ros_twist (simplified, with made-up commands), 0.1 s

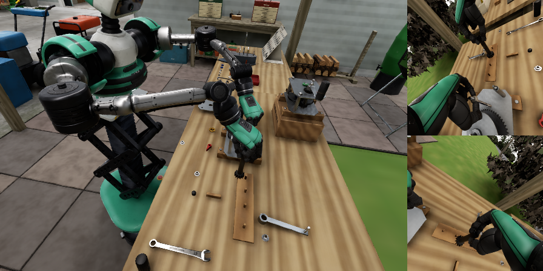R 640 -220 1023, 0 0 -100, 100 0 0, 7, tips 15 35 124, 24 57 125, 6 58 124, -10 43 56, -22 41 51. L 611 -31 977, 0 0 -100, -71 71 0, 6, tips 17 -32 106, 18 -61 107, 6 -45 63, -10 -43 56, -22 -42 51. Base. Camera 662 -687 1447, -24 74 -62, 93 35 5

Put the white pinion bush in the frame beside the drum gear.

right_twist: {linear: {x: 0.000, y: 0.000, z: 0.000}, angular: {x: 0.00, y: 0.00, z: 0.00}}
right_gripper: {position: 0.000}
right_thumb: {thumb_x: 0.000, thumb_y: 0.000, thumb_z: 0.000}
right_index: {index_x: 0.000, index_y: 0.000, index_z: 0.000}
right_middle: {middle_x: 0.000, middle_y: 0.000, middle_z: 0.000}
right_ring: {ring_x: 0.000, ring_y: 0.000, ring_z: 0.000}
right_little: {little_x: 0.000, little_y: 0.000, little_z: 0.000}
left_twist: {linear: {x: 0.000, y: 0.000, z: 0.000}, angular: {x: 0.00, y: 0.00, z: 0.00}}
left_gripper: {position: 0.000}
left_thumb: {thumb_x: 0.000, thumb_y: 0.000, thumb_z: 0.000}
left_index: {index_x: 0.000, index_y: 0.000, index_z: 0.000}
left_middle: {middle_x: 0.000, middle_y: 0.000, middle_z: 0.000}
left_ring: {ring_x: 0.000, ring_y: 0.000, ring_z: 0.000}
left_little: {little_x: 0.000, little_y: 0.000, little_z: 0.000}
cmd_vel: {linear: {x: 0.000, y: 0.000}, angular: {z: 0.00}}
